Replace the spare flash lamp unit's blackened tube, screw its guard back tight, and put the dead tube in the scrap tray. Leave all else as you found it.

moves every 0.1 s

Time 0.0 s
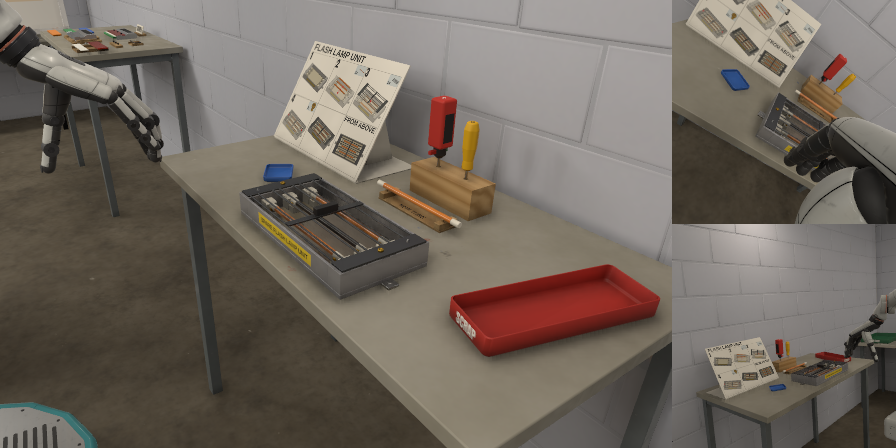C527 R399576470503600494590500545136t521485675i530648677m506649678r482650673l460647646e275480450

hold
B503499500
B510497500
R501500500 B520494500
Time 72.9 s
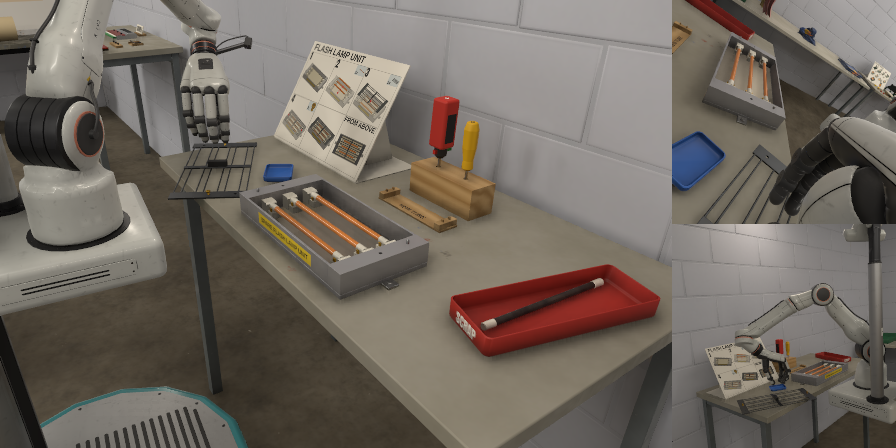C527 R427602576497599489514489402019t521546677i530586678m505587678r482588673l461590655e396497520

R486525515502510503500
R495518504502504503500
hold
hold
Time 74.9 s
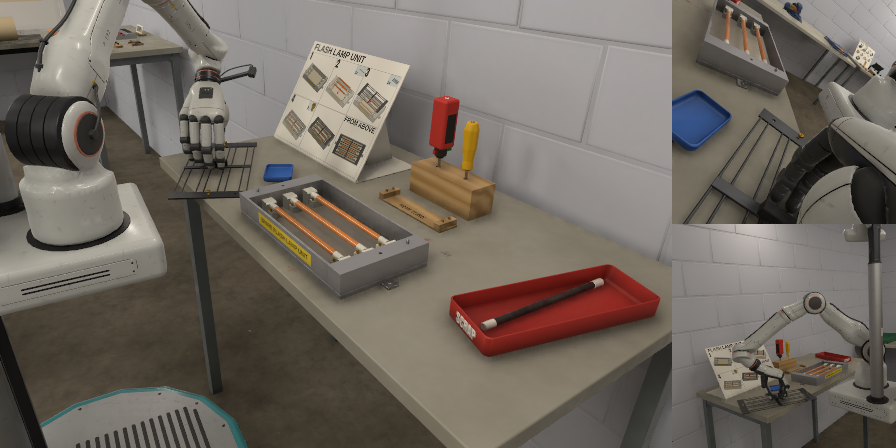C527 R424619578494599490506491401024t521544677i530589678m505589678r482590672l461593655e398506530

R500499499
hold
hold
hold
Rt500507500i500494500m500495500r500496500l500495500
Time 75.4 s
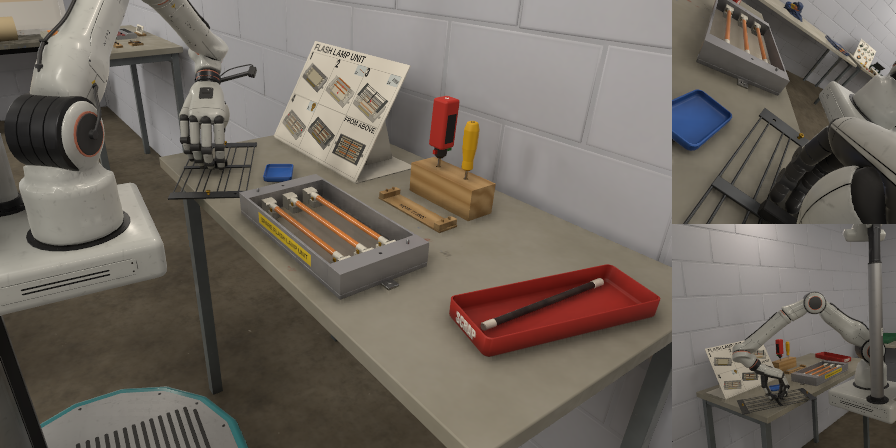C527 R424619578494599491506491401024t521544677i530589678m505589678r482590672l461593655e398506529

R499499500
Rt500507500i500494500m500495500r500496500l500495500
R500499499t500506500i500494500m500494500r500496500l500495500
Rt500501500i500498500r500496500l500495500
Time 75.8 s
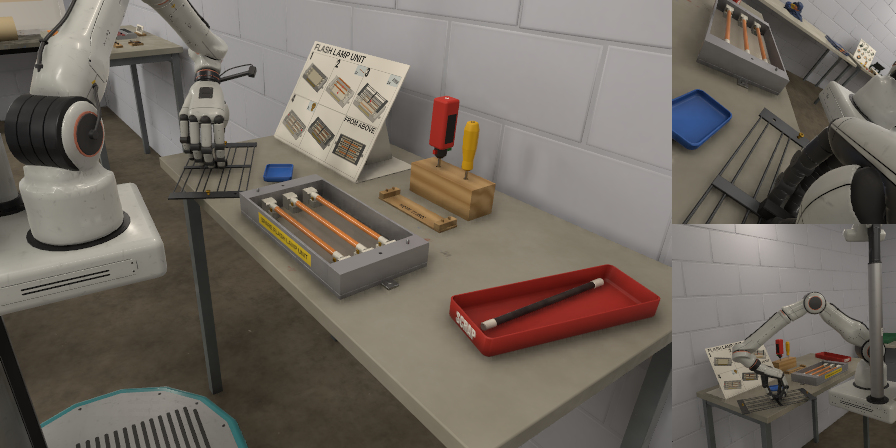C527 R424619579494599491506491401011t521551678i530583679m505583679r482584672l461585655e398506530

Rt501508497i499495498m500498499r500493500l500494500
Rt503523492i499489496m501496497
Rt504535485i499482493m501492495
Rt505538484i499480492m501490495
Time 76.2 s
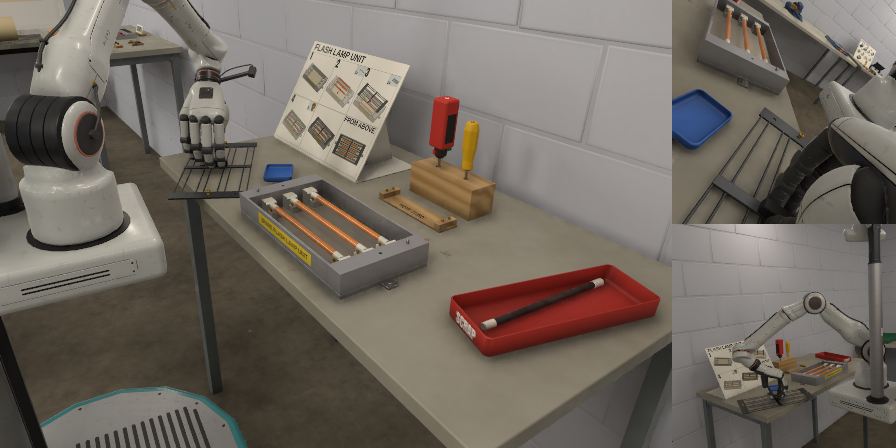C527 R424619579494599491506491401008t521554676i531582678m506583678r482578672l461581655e398506530

Rm500489495r500498500l500499500
Ri498479491
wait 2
R500492499
R500484499
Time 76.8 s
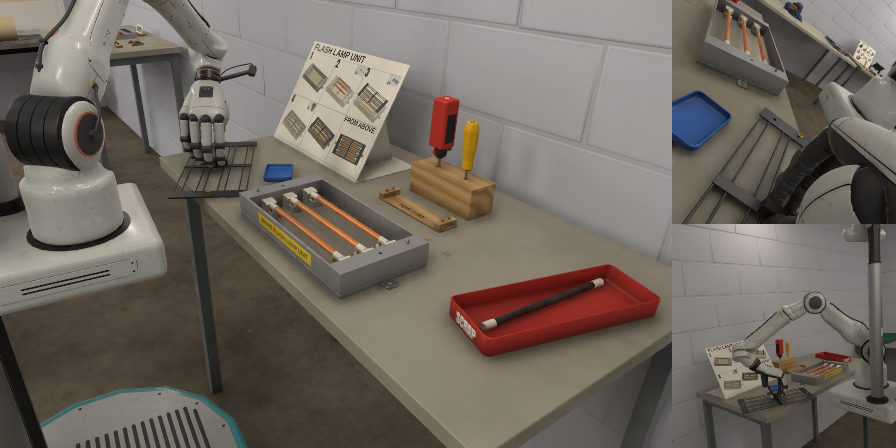C527 R424617579494599491506491401008t521554676i530583678m505583678r482576672l461580655e398505529

R501473499
R501464498
R504456495500499500500
R508454488500498499500
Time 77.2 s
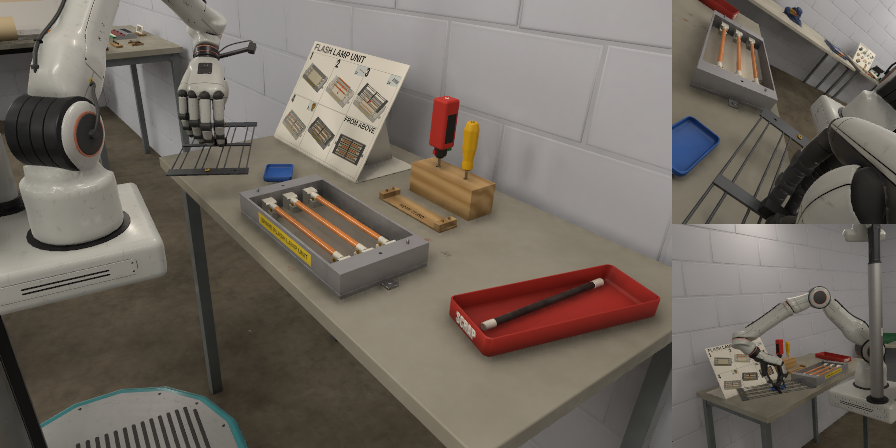C527 R426601578494599491507492401008t521554676i530583678m505583678r482576672l461580655e397500524

R517468475500497499500
R525486464499495500500
R529496459499494500500
R528499459499494500500
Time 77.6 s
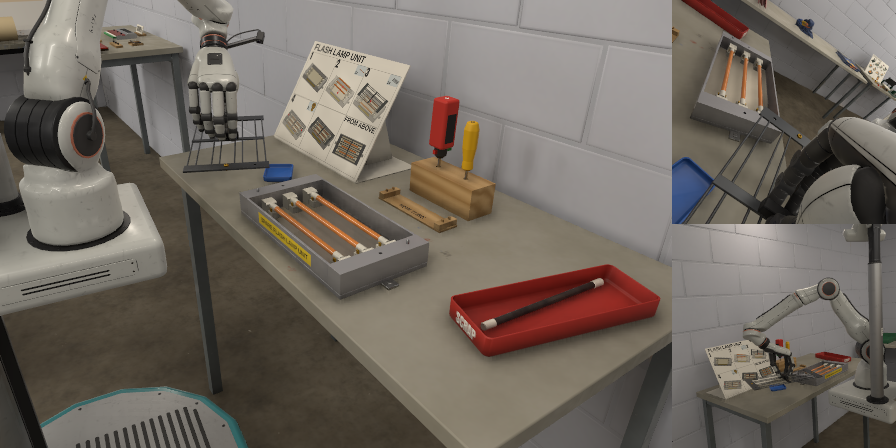C527 R437596563495600492515493401008t521554676i530583678m505583678r482576672l461580655e398491511

R529500459499493499500
R530500458499493499500
R530498458499494499500
R530498458499494499500
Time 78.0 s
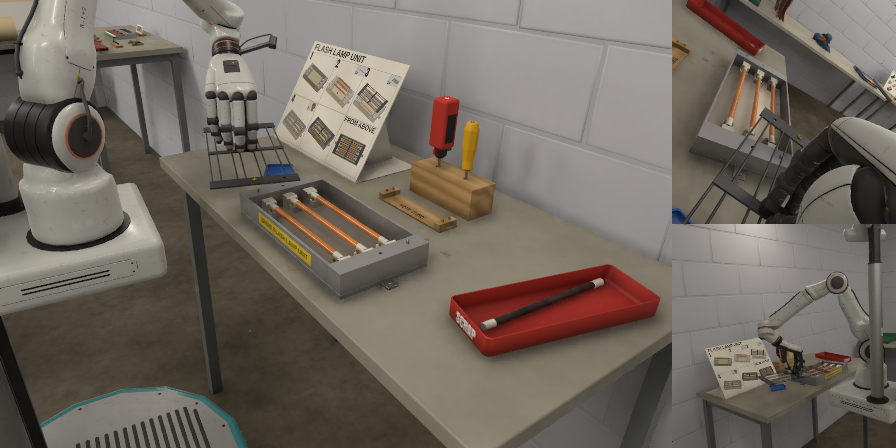C527 R450596545495600491525493403008t521554676i530583678m505583678r482576672l461580655e399485499

R531498458499494499500
R531497457499493499500t504535485
R530496458498493499500
R530497458498494499500
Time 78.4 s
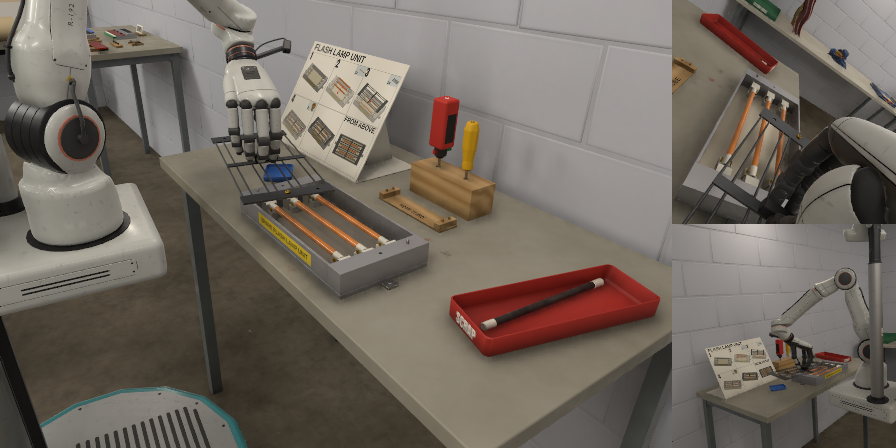C527 R464596527496599491535492407008t521554676i530583678m505583678r482576672l461580655e399481487

R532498458499494499500
R532499458499494499500
R532498458499493499500
R531497458499493498500
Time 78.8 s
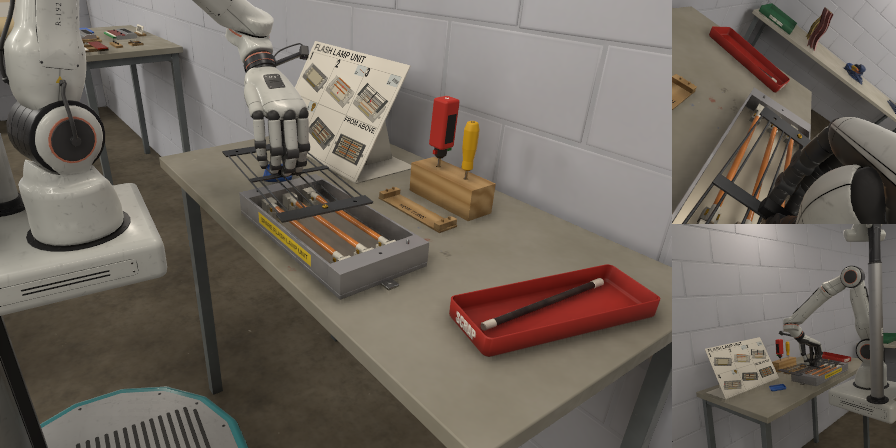C527 R478596509497599490544493411008t521554676i530583678m505583678r482576672l461580655e397479479

R531497458499494498500
R530498459499494498500
R530500461499494499500
R527504465499494499500
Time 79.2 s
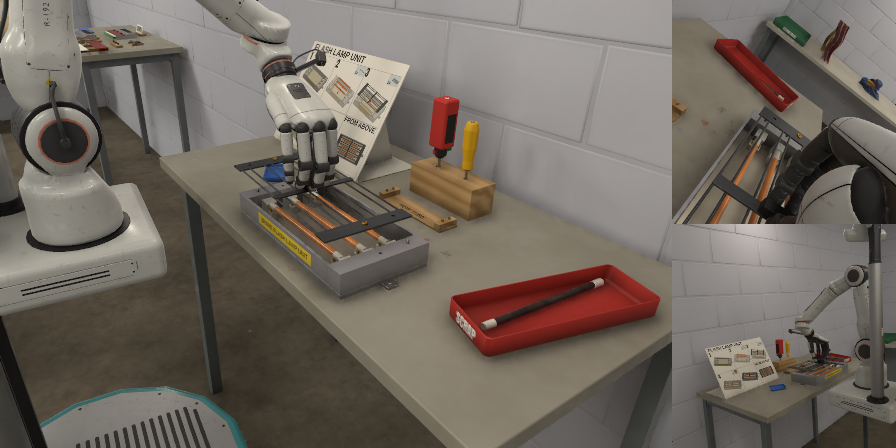C527 R491596492498600490552493415008t521554676i530583678m505583678r482576672l461580655e396478473

R519511476499496498500
R509515489
R503511497
hold
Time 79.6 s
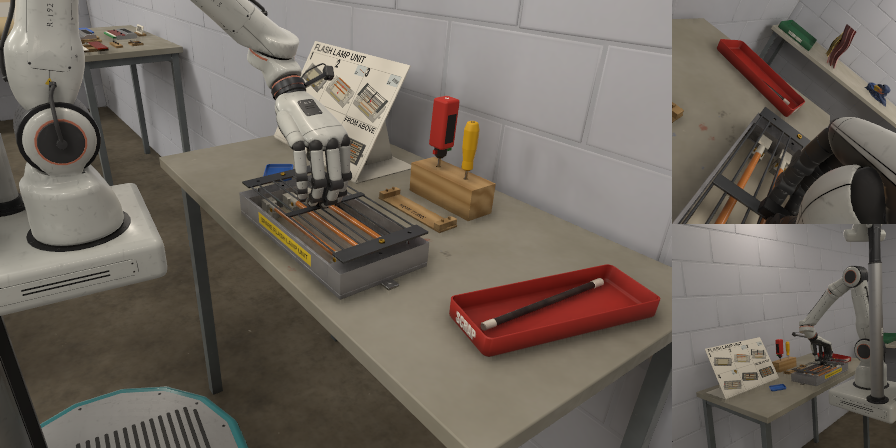C527 R495602487499599490554492416008t521554676i530583678m505583678r482576672l461580655e399478474

hold
hold
hold
hold
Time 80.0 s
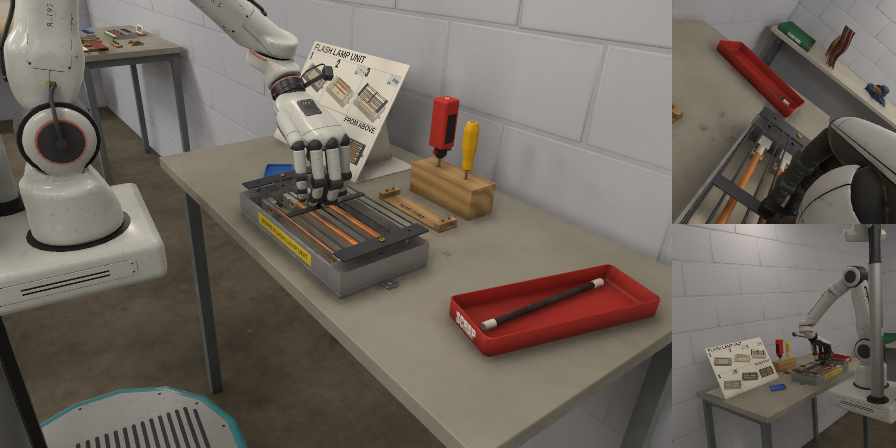C527 R495602488500599490554491416008t521554676i530583678m505583678r482576672l461580655e399478474

hold
hold
R498503499500500502500
R498507499499500503500
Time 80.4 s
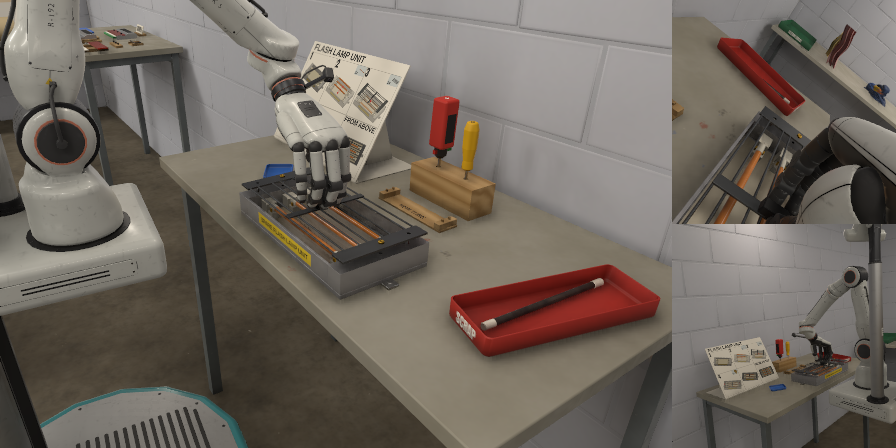C527 R495603487498599489554492416008t521554676i530583678m505583678r482576672l461580655e400478474

R499508499
R499505499
R498504498
R499504499
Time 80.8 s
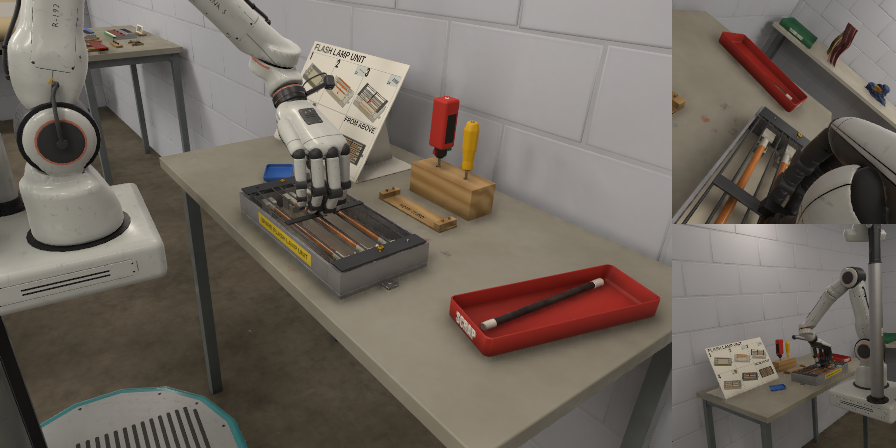C527 R495606487497599489554492416008t521554676i530583678m505583678r482576672l461580655e402479475

Rt503534485m501488494
R499500499
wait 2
Rt501518494i499489496m501494497
R499498498t500499500i500499500m500499500
R499490498i500501500m500501500r500501500l500501500
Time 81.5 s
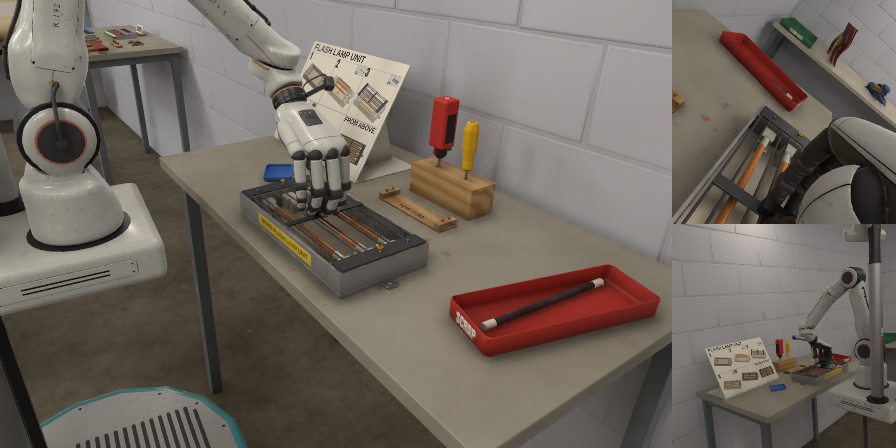C527 R495606487497599489554492416011t521552677i530583678m506584678r482576672l461580655e403479476

R500480499t500499500i500502500m500502500r500502500l500502500
R504466504t500499500i500502500m500502500r500503500l500503500
R510457509t500495500i500504500m500504500r500506500l500506500
R522455513500496501500t500489500i500508500m500509500r500511500l500510500
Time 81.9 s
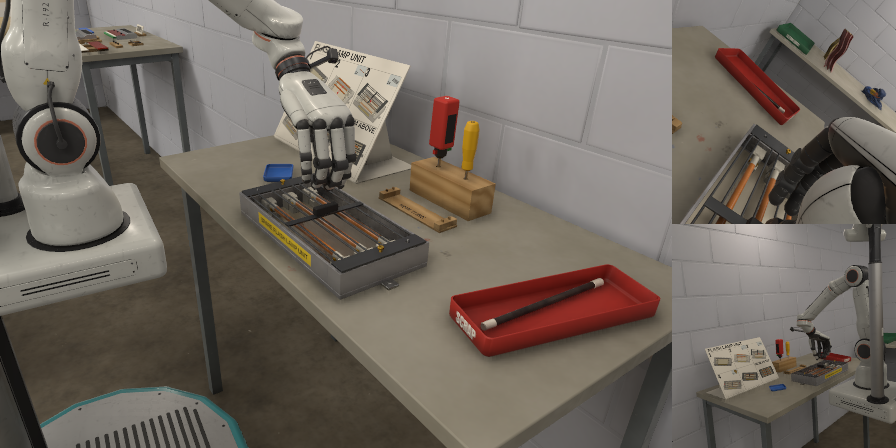C527 R498591490497599489555492417017t521549677i530587678m506587678r482581672l461585655e397478473

R533458514500491502500t500485500i500513500m500513500r501511500l500511500
R542471510501484502500t500483500i500516500m500516500r500515500l499517500
R545485504501478502500t500483500i500517500m500517500r500519500l499521500
R547492500501474502500t500483500i500518500m500518500r499523500l501517500
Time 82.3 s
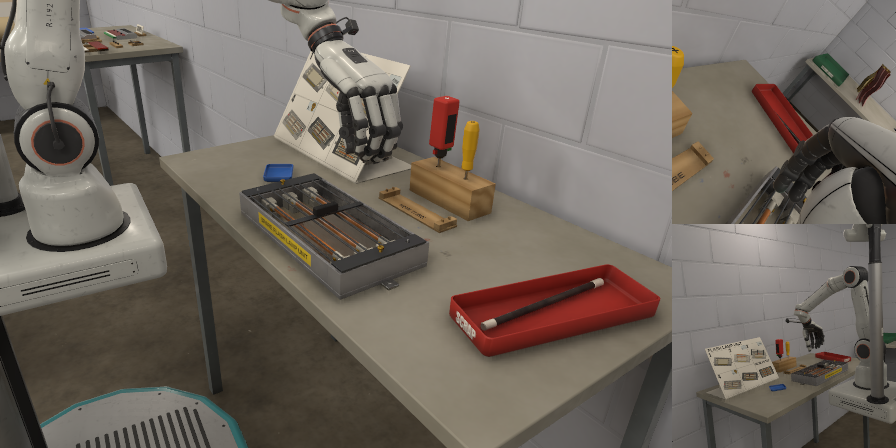C527 R516580494496599488575495434057t521528677i530606678m506607678r482602672l460607655e401479473

R546496498502473501500t500482500i500518500m500518500r500521501l501519500
R543498498502473501500t500482500i499518500m500517500r500519501l501515500
R542498499502473501500t500482500i499517500m500517500r500519500l501515499
R540498499502475500500t500482500i500517500m500517500r500518499l501513497
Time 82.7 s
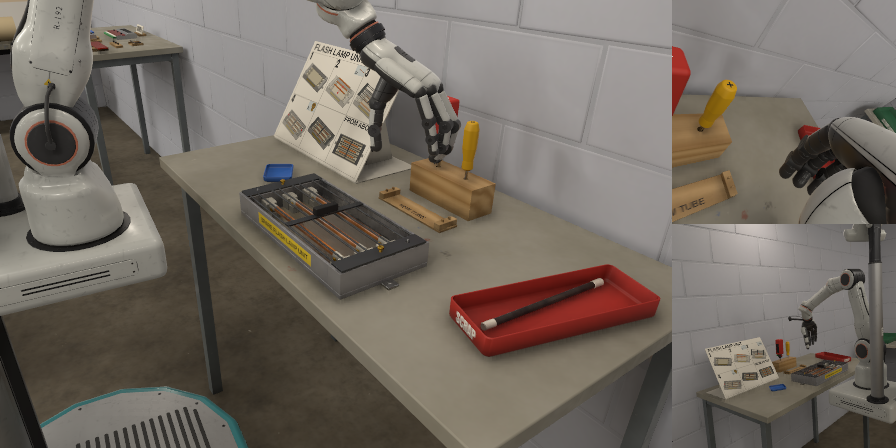C527 R535580494495599488595501470103t521506677i530630679m506630678r482628673l461628654e409480473

R539498498502477500500t500485500i500513500m500514500r500515499l500512496
R537498500502478500500m500507500r500509500l499510496
R537498504502478499500
R535498510503478500500
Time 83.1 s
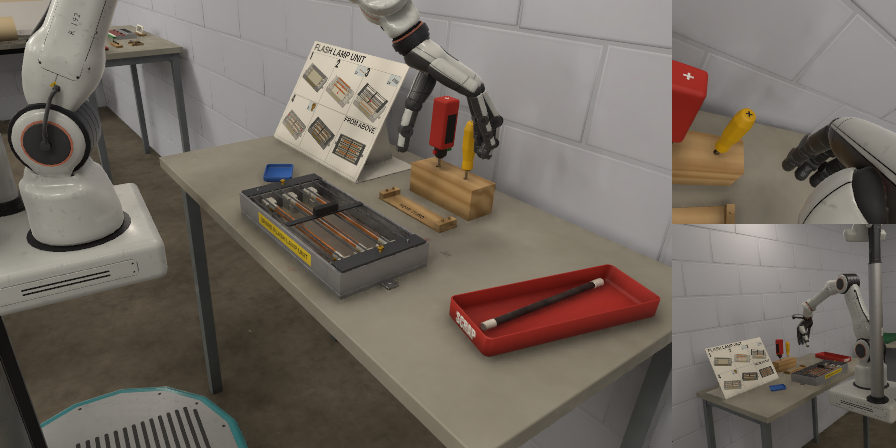C527 R551579495496599489600504504125t521493677i530640679m505640678r482640673l461639650e421485473

R535498518503477500500
R535499526502475501500
R533500533502475501500
R529500535503477501500
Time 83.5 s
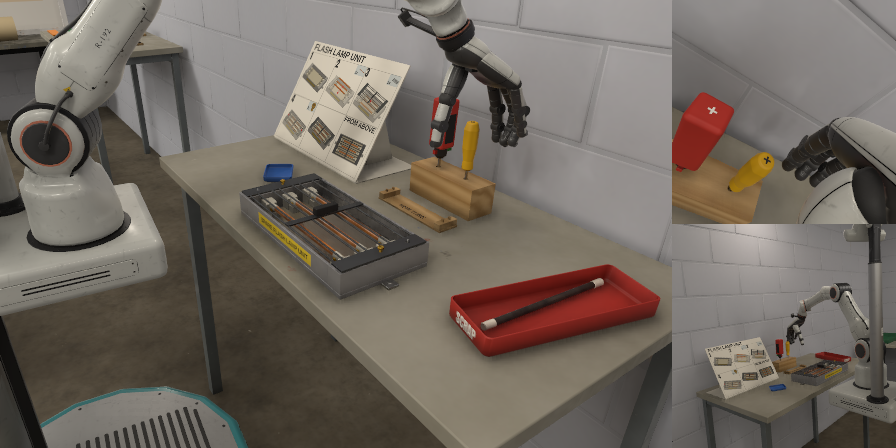C527 R566579508497599489591508540125t521493677i530640679m505640678r482640673l461639650e439495474

R521499527503483500500
R513499518502488500500
R506499508502494499500
R501500502
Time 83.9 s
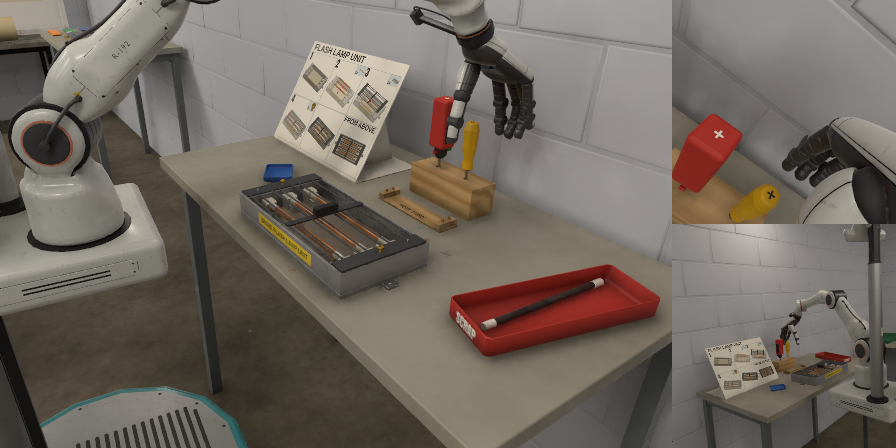C527 R571579514498599490584507554125t521493677i530640679m505640678r482640673l461639650e449504476

hold
hold
hold
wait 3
R499499501
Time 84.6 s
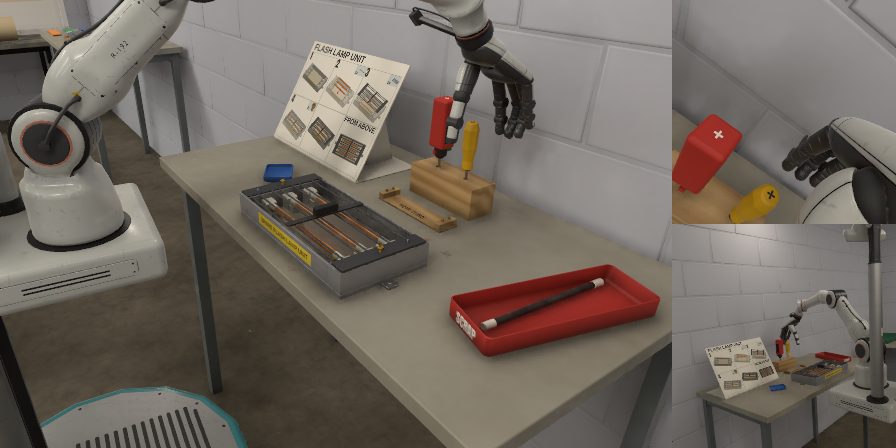C527 R571579514498600491584507554125t521493677i530640679m505640678r482640673l461639650e448504476

hold
hold
hold
R491505514496500506500
R484511528492500512500
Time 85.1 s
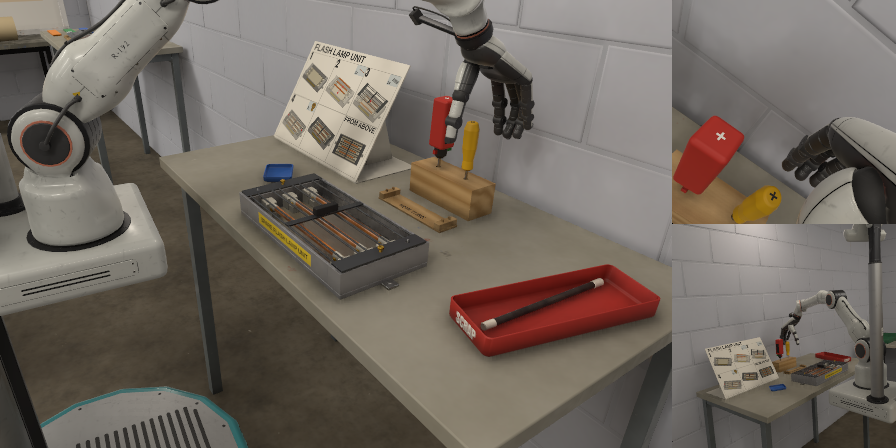C527 R569579516495599489584510553125t521493677i530640679m505640678r482640673l461639650e449505478

R483515535491499513500
R484513532492499512500
R483513531492499512500
R482511524493499511500
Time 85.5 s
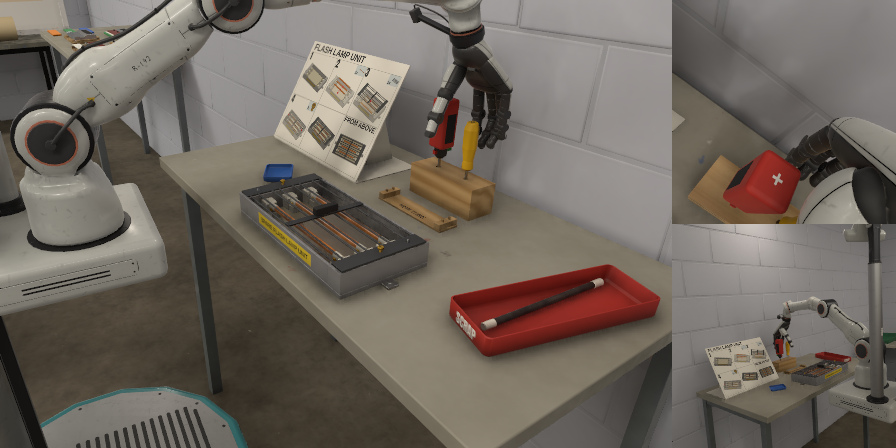C527 R562585530477594476579532551125t521493677i530640679m505640678r482640673l461639650e457518488

R479510516494499509500
R481505506496499506500
R486501498
R489499493
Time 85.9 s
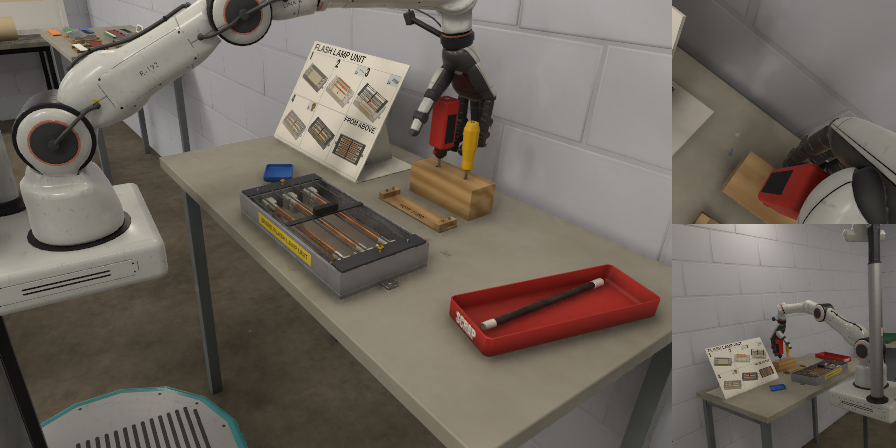C527 R554588533469590470576542550125t521493677i530640678m505640678r482640673l461639650e457521492

R490499492
R492500494i500497500
Ri500496500
hold
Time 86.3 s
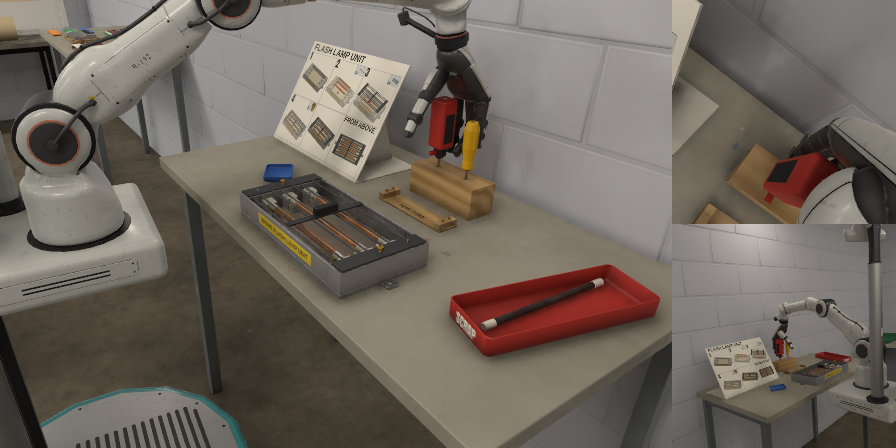C527 R551588531469590470576542550126t521493677i530642678m505640678r482640673l461639650e454515490

hold
R503499502i500496501
R509499506
R511499508
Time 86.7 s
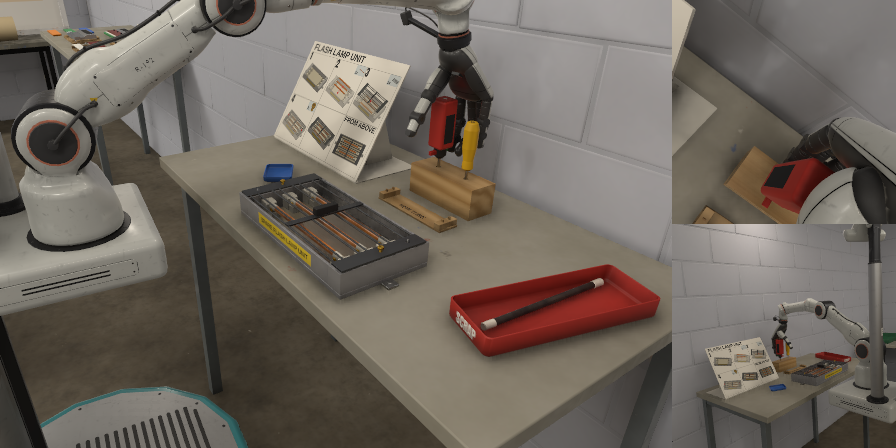C527 R554588533469590470576542550124t521493677i530638678m505640678r482640673l461639650e457520491

R509500506i500501500
R505500503i500502500
hold
hold
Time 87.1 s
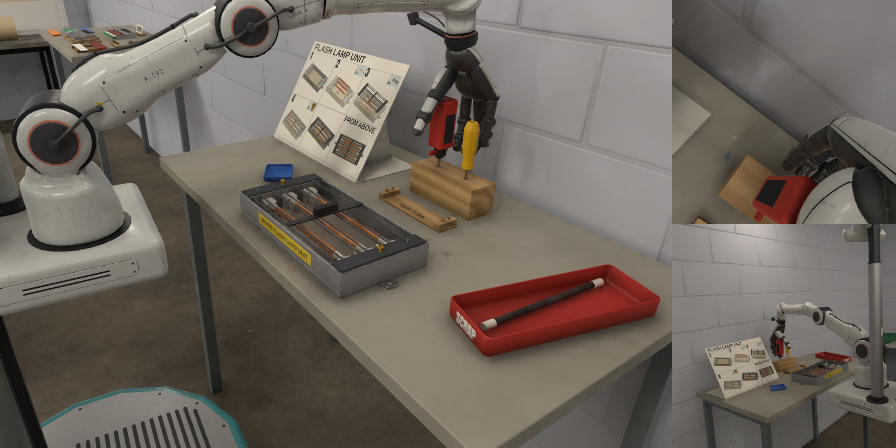C527 R556588535469590470575543550125t521493677i530640678m505640678r482640673l461639650e460527493

hold
R499498501503500496500r500499500l500499501
R498498502505500492500t500505500i500494500m500494500r500494500l500494503
R497496502507500489500t500511500i500489500m500489500r500488500l500491504
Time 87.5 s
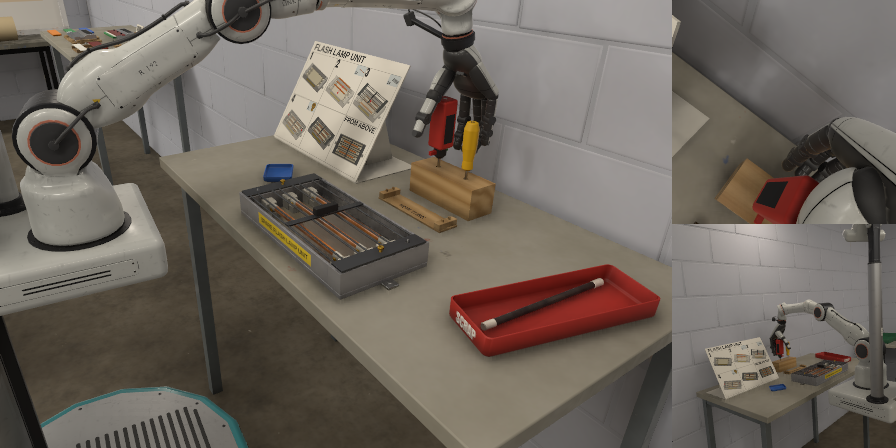C527 R557588535474593473577537552123t521495677i530638678m506639678r482639673l461637651e456518491

R498498502509500487500i500489500m500489500r500488500l500493503
R498498502511501485500t500509500i500490500m500489500r500488500l500492503
R497498503511501484500t500509500i500489500m500488500r500488500l500489502
R496498503511500485500t500509500i500490500m500488500r500488500l500488501
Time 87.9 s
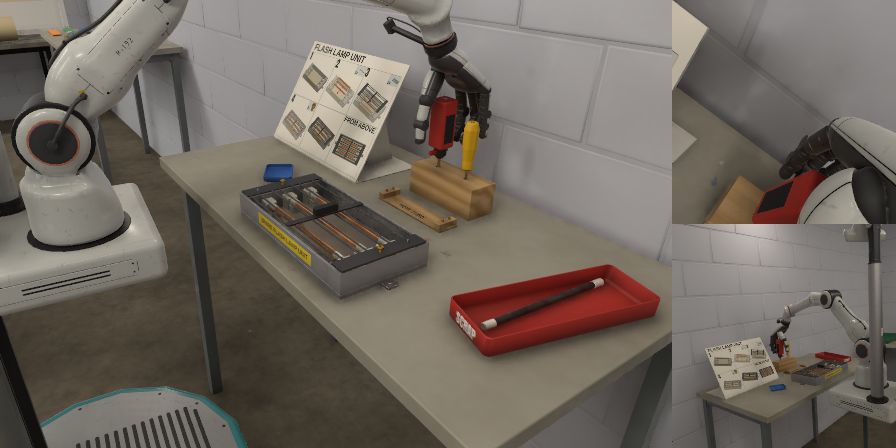C527 R557588538493599487582513555094t521508677i530623678m506623678r482622673l461625655e444502486

R497499502509500488500t500509500i500490500m500488500r500488500l500489500
R498500500506501491500t500509500i500489500m500488500r500489500l500491499
Rt500509500i500489500m500494500r500495500l500496500
R499499500t500509500i500495500m500495500r500496500l500496500
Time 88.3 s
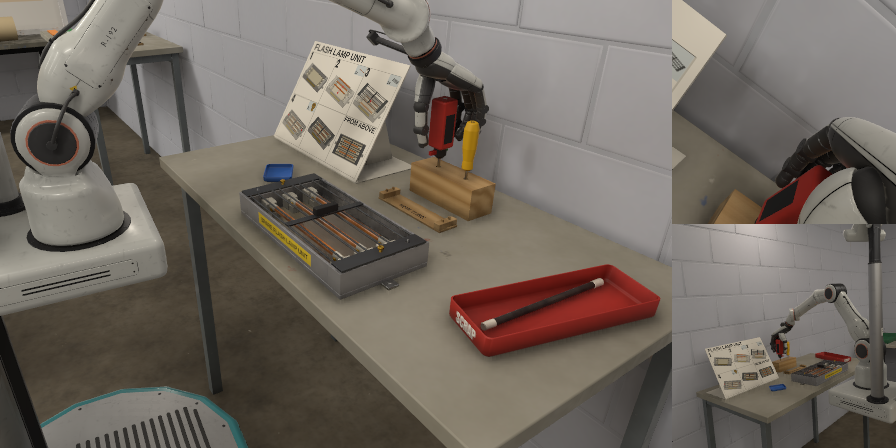C527 R557588539506600496583497555069t521519677i530609678m506609678r482609673l461612655e437496483

Rt500502499i500497499m500497499
Rt501513498i500491499m500493499
Rt500503500i500499500m500499500
Rt500508500i500497500m500498500
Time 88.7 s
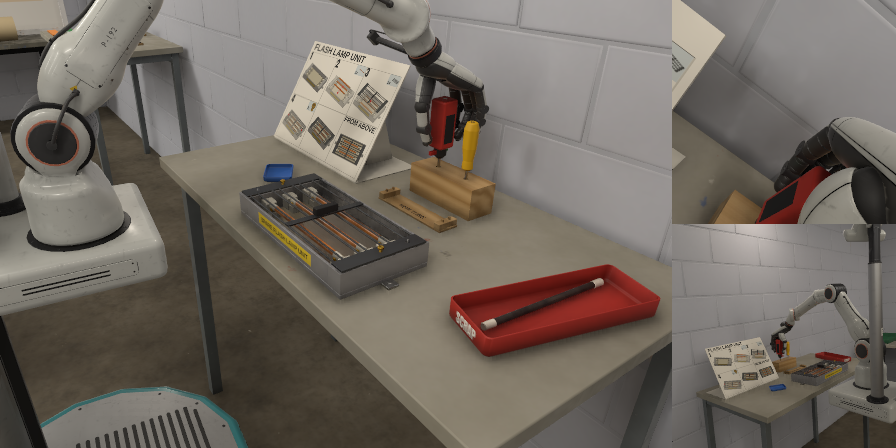C527 R557588539506600496583497555052t522530676i530602678m506604678r482607673l461610655e437496483

Rt500499500i500499500m500498500r500496500l500498500
Rt500506500i500491500m500491500r500491500l500492500
Rt500510500i500489500m500488500r500488500l500489500
Ri500489500m500489500r500488500l500489500
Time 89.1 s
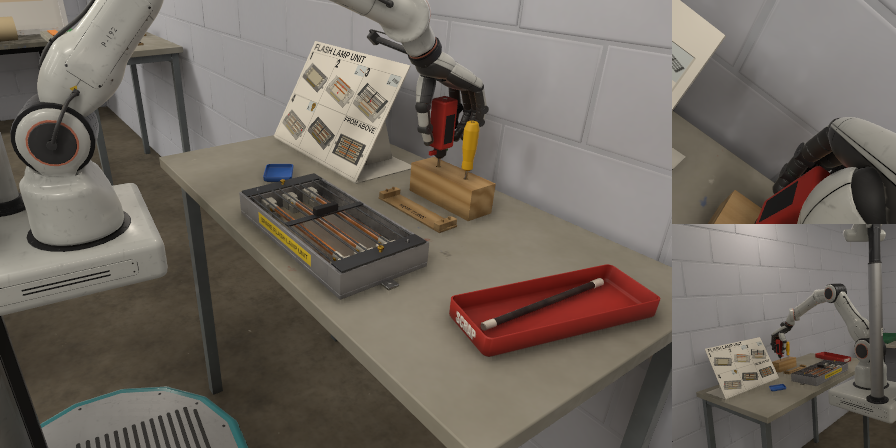C527 R557588539506600496583497555041t522534676i530596678m506596678r482599673l461603655e437496483

Rt500497500i500495500m500495500r500494500l500495500
Rt500507498i500497499m500499499r500495500l500494500
Rt502523494i500491497m500496498r500498500
Rt503537489i500485495m500493497
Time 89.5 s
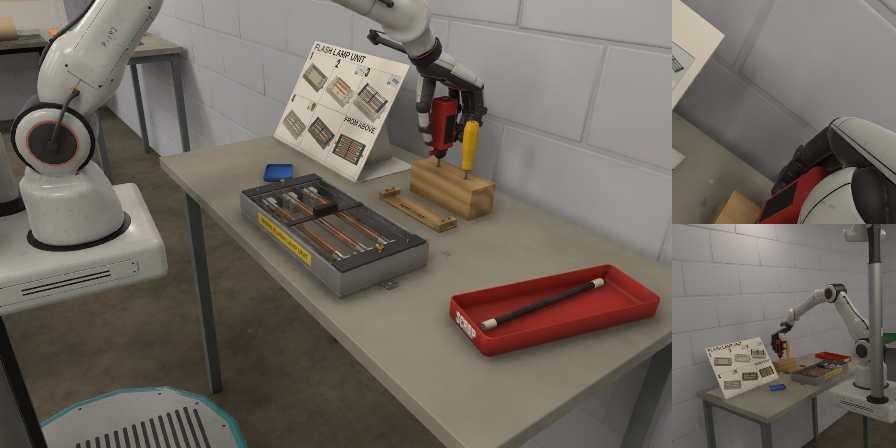C527 R557588539506600496583497555038t522535676i530594678m506594678r482591673l461594655e437496483

Rt503536489i499482494m500491496
Rt503535489i499478494m501488496r500498500l500497500
Ri499478493
Rm501487496
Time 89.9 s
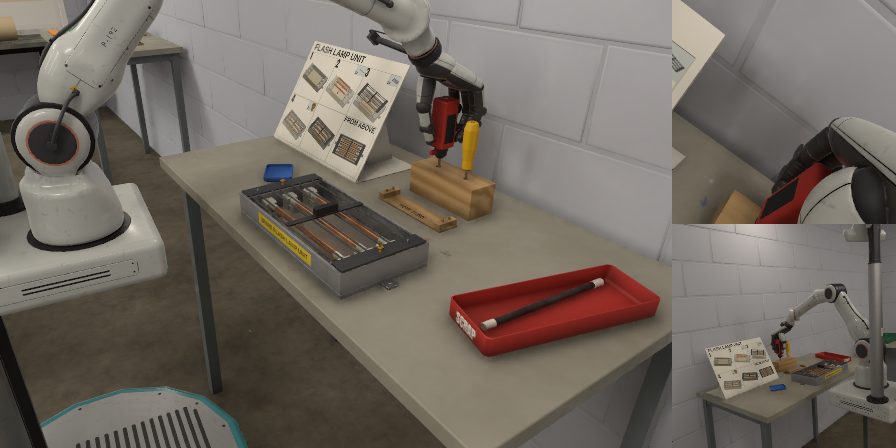C527 R557588539506600496583497555036t522538676i530595678m506595678r482589673l461591655e437496483

hold
R499497499
R499488499
R500476499
R499465499
